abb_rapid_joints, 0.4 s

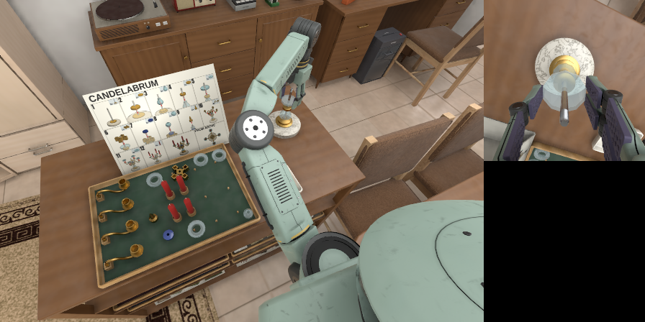R joints -16 114 89 65 69 101 11, 798 -196 153, 1 0 -100, -89 -46 0, 56. Torso joints 616. Base. Camera 211 206 763, 52 -19 -83, -32 -95 2
MoveAbsJ [-16.3,113.7,88.7,65.4,68.9,100.5,11.2], vmax, fine, tool0;
g_MoveTo 56.2;
Set_torso [615.7];
Set_base [0.0,0.0,0.0];

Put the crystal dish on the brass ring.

MoveAbsJ [-17.2,112.2,89.3,67.8,69.7,98.5,10.2], vmax, fine, tool0;
g_MoveTo 50.7;
